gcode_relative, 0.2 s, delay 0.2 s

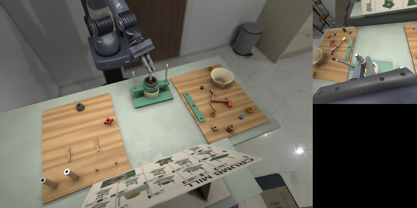R 496 133 1036, 70 21 -68, 29 -96 0, 9. Base. Camera 1039 -62 1582, -53 22 -82, 38 93 0

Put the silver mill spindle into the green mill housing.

G91 G1 X0.8 Y-0.2 Z-0.7 A0.0 B0.0 C0.0 S5.6
